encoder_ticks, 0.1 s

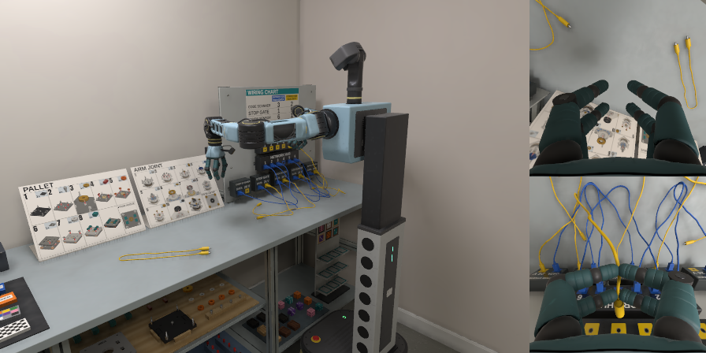R joints 75 36 -67 89 76 -104 -41, 522 -167 264, 1 -1 -100, 0 100 -1, 0, tips 19 -6 109, 19 8 110, -19 8 109, -19 -8 109. L joints 70 83 -68 99 88 -92 -50, 436 454 251, 1 0 -100, -42 91 0, 24, tips 18 20 131, 19 -20 131, -19 -20 131, -19 20 131. Torso joints 832. Base. Camera -795 1304 626, 71 -66 -25, -68 -73 -2
2897,2453,1291,3063,2914,870,1584,0,19,-6,109,19,8,110,-19,8,109,-19,-8,109,2846,2990,1274,3169,3044,1001,1483,24,18,20,131,19,-20,131,-19,-20,131,-19,20,131,832,0,0,2048

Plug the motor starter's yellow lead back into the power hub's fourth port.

2897,2453,1291,3064,2914,870,1584,0,19,-1,107,19,1,105,-19,2,105,-19,-1,105,2846,2990,1274,3169,3044,1001,1483,25,19,20,131,19,-21,131,-19,-21,130,-19,21,131,832,0,0,2048
